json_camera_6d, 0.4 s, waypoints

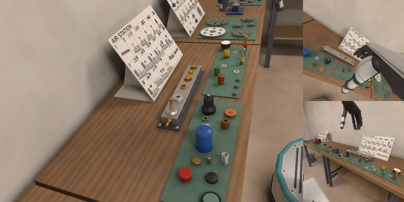R 302 -293 772, 13 80 58, -89 -17 43, 136, tips 21 -15 175, 30 148 177, 6 149 178, -18 150 173, -40 147 146. Base. Camera 598, -13 -80 -58
{"arm": {"position": [0.302, -0.293, 0.772], "rotation": [-0.445, 0.573, -0.689, -0.886, -0.168, 0.432], "gripper": 0.136, "thumb": [0.021, -0.015, 0.175], "index": [0.030, 0.148, 0.177], "middle": [0.006, 0.149, 0.178], "ring": [-0.018, 0.150, 0.173], "little": [-0.040, 0.147, 0.146]}, "base": [0.000, 0.000, 0.000]}

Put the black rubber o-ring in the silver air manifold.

{"arm": {"position": [0.303, -0.296, 0.773], "rotation": [-0.445, 0.573, -0.689, -0.886, -0.168, 0.432], "gripper": 0.136, "thumb": [0.021, -0.015, 0.175], "index": [0.030, 0.148, 0.177], "middle": [0.006, 0.149, 0.178], "ring": [-0.018, 0.150, 0.173], "little": [-0.040, 0.147, 0.146]}, "base": [0.003, 0.010, 0.004]}
